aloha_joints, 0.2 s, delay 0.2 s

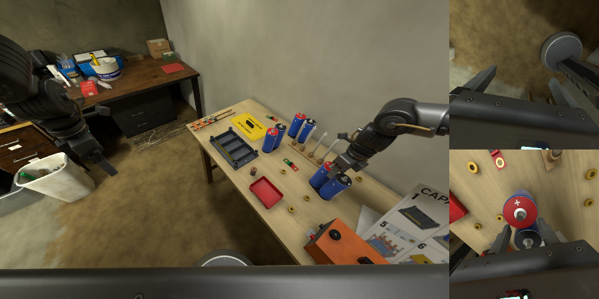R joints 108 62 -127 107 -68 3 -69, 450 -465 145, -1 0 -100, 36 -93 0, 56. L joints 137 53 -131 129 -73 20 118, 405 370 301, 0 0 -100, -66 -75 0, 110. Torso joints 805. Base. Camera 128 0 677, 65 -1 -76, -1 -100 0
[2.393, 0.924, -2.287, 2.251, -1.269, 0.351, 2.054, 1.00, 1.890, 1.079, -2.214, 1.859, -1.191, 0.046, -1.196, 0.51, 0.805, 0.000, 0.000, 0.000]

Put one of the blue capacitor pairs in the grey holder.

[2.387, 0.926, -2.289, 2.252, -1.266, 0.343, 2.054, 1.00, 1.746, 1.079, -2.151, 1.820, -1.137, -0.025, -1.233, 0.51, 0.808, 0.000, 0.000, 0.000]
